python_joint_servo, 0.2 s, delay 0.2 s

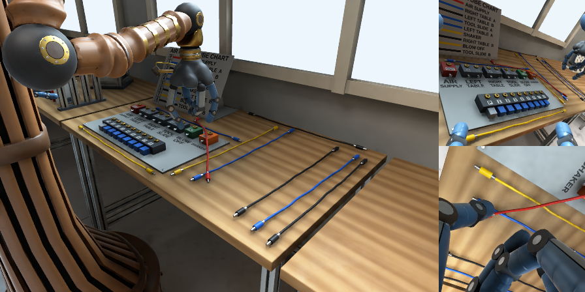R joints -44 -34 37 129 18 -101 29, 336 -324 165, -1 -3 -100, 97 -24 0, 71, tips 0 -43 183, -25 0 113, 0 48 181, 15 0 150. L joints 13 -56 33 98 126 -90 34, 122 296 245, 84 -55 2, -19 -26 95, 195, tips 0 110 179, 110 0 179, 0 -110 179, -110 0 179. Torso joints 622. Camera -220 -1006 505, 63 64 -44, 72 -70 0
right.servo_j([-0.769, -0.593, 0.645, 2.259, 0.318, -1.769, 0.512])
right.gripper.move(0.071)
right.move_thumb(0.000, -0.043, 0.183)
right.move_index(-0.025, 0.000, 0.113)
right.move_middle(0.000, 0.048, 0.181)
right.move_ring(0.015, 0.000, 0.150)
left.servo_j([0.227, -0.972, 0.576, 1.707, 2.197, -1.567, 0.585])
left.gripper.move(0.195)
left.move_thumb(0.000, 0.110, 0.179)
left.move_index(0.110, 0.000, 0.179)
left.move_middle(0.000, -0.110, 0.179)
left.move_ring(-0.110, 0.000, 0.179)
torso.move(0.622)

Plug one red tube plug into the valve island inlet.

right.gripper.move(0.042)
right.move_thumb(0.000, -0.024, 0.179)
right.move_index(-0.026, 0.000, 0.114)
right.move_middle(0.000, 0.036, 0.181)
right.move_ring(0.019, 0.000, 0.146)
